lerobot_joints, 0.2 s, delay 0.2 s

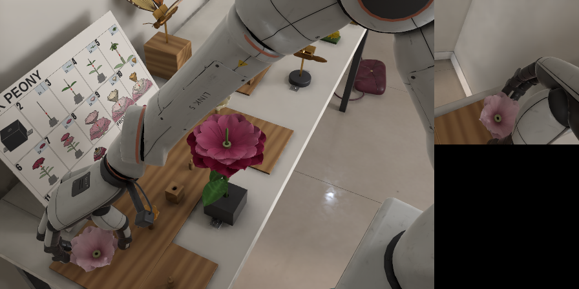R joints -18 28 116 75 18 -105, 595 255 809, 0 -1 -100, 72 69 0, 85, tips 21 13 177, 34 120 178, 9 118 178, -14 58 88, -31 56 80. Torso joints 491. Camera 161 460 1540, 40 -55 -73, -81 -58 0
{"j1.pos": -18.0, "j2.pos": 27.6, "j3.pos": 115.5, "j4.pos": 75.1, "j5.pos": 17.6, "j6.pos": -104.9, "grip.pos": 62, "thumb_x.pos": 21.0, "thumb_y.pos": 13.0, "thumb_z.pos": 177.0, "index_x.pos": 33.7, "index_y.pos": 120.2, "index_z.pos": 178.1, "middle_x.pos": 8.8, "middle_y.pos": 117.8, "middle_z.pos": 178.0, "ring_x.pos": -13.7, "ring_y.pos": 57.7, "ring_z.pos": 88.3, "little_x.pos": -30.5, "little_y.pos": 56.3, "little_z.pos": 80.0, "t1.pos": 490.7}

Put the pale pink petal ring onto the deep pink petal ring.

{"j1.pos": -18.0, "j2.pos": 25.5, "j3.pos": 115.4, "j4.pos": 67.2, "j5.pos": 18.3, "j6.pos": -96.9, "grip.pos": 62, "thumb_x.pos": 20.5, "thumb_y.pos": 13.3, "thumb_z.pos": 177.0, "index_x.pos": 33.8, "index_y.pos": 120.4, "index_z.pos": 178.1, "middle_x.pos": 8.8, "middle_y.pos": 117.2, "middle_z.pos": 178.0, "ring_x.pos": -13.7, "ring_y.pos": 57.6, "ring_z.pos": 91.3, "little_x.pos": -29.6, "little_y.pos": 55.7, "little_z.pos": 81.9, "t1.pos": 490.8}
